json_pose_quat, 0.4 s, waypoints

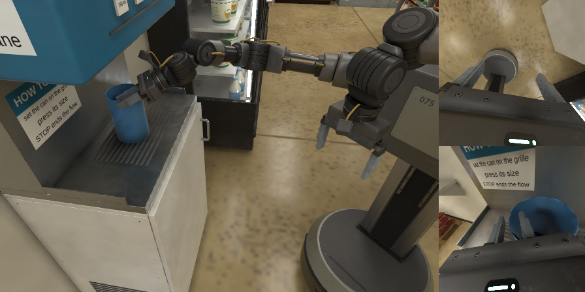R 768 -625 1014, 88 -28 -38, -30 -95 0, 30. L 450 -80 1022, 0 0 -100, 0 -100 0, 110. Camera 940 135 1452, -43 -62 -65, -82 58 -1
{"right": {"position": [0.768, -0.625, 1.014], "rotation": [0.084, 0.821, -0.125, 0.551], "gripper": 0.030}, "left": {"position": [0.450, -0.080, 1.022], "rotation": [0.000, -1.000, 0.000, 0.000], "gripper": 0.110}}

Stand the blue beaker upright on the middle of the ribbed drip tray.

{"right": {"position": [0.762, -0.624, 1.023], "rotation": [0.083, 0.820, -0.125, 0.553], "gripper": 0.033}}
